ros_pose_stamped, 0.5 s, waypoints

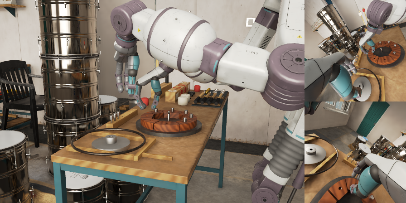R 545 152 101, -1 -1 -100, 100 2 -1, 25, tips 22 35 153, 34 80 155, 9 81 154. L 520 401 215, 0 0 -100, -64 76 0, 50, tips 21 -23 153, 29 -93 154, 6 -93 154. Camera 103 1283 390, 34 -91 -22, -94 -35 1
right_pose: {position: {x: 0.5447, y: 0.1520, z: 0.1007}, orientation: {x: -0.699, y: -0.715, z: 0.005, w: 0.000}}
right_gripper: {position: 0.0247}
right_thumb: {thumb_x: 0.0215, thumb_y: 0.0354, thumb_z: 0.1529}
right_index: {index_x: 0.0337, index_y: 0.0804, index_z: 0.1547}
right_middle: {middle_x: 0.0089, middle_y: 0.0805, middle_z: 0.1544}
left_pose: {position: {x: 0.5201, y: 0.4006, z: 0.2146}, orientation: {x: 0.343, y: -0.939, z: 0.002, w: 0.002}}
left_gripper: {position: 0.0499}
left_thumb: {thumb_x: 0.0214, thumb_y: -0.0228, thumb_z: 0.1529}
left_index: {index_x: 0.0294, index_y: -0.0930, index_z: 0.1543}
left_middle: {middle_x: 0.0055, middle_y: -0.0932, middle_z: 0.1543}

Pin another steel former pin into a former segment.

right_pose: {position: {x: 0.6674, y: 0.1566, z: 0.0924}, orientation: {x: -0.699, y: -0.715, z: 0.000, w: -0.001}}
right_gripper: {position: 0.0255}
right_thumb: {thumb_x: 0.0213, thumb_y: 0.0352, thumb_z: 0.1529}
right_index: {index_x: 0.0342, index_y: 0.0811, index_z: 0.1546}
right_middle: {middle_x: 0.0089, middle_y: 0.0804, middle_z: 0.1545}
left_pose: {position: {x: 0.5200, y: 0.4006, z: 0.2151}, orientation: {x: 0.343, y: -0.939, z: 0.002, w: 0.001}}
left_gripper: {position: 0.0501}
left_thumb: {thumb_x: 0.0216, thumb_y: -0.0226, thumb_z: 0.1529}
left_index: {index_x: 0.0294, index_y: -0.0924, index_z: 0.1543}
left_middle: {middle_x: 0.0053, middle_y: -0.0937, middle_z: 0.1543}
